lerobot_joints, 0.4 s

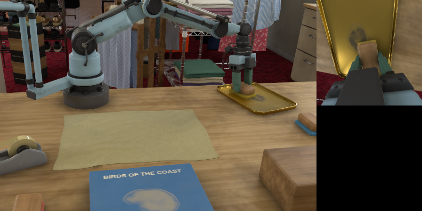R joints -47 63 108 -9 86 69, 417 397 33, 16 -6 -99, -37 -93 0, 49. Camera 808 -797 495, -49 77 -41, 83 55 4
{"j1.pos": -47.0, "j2.pos": 63.5, "j3.pos": 108.2, "j4.pos": -9.2, "j5.pos": 86.5, "j6.pos": 68.8, "grip.pos": 52}

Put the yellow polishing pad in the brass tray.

{"j1.pos": -47.0, "j2.pos": 63.5, "j3.pos": 108.2, "j4.pos": -9.2, "j5.pos": 86.5, "j6.pos": 68.8, "grip.pos": 75}
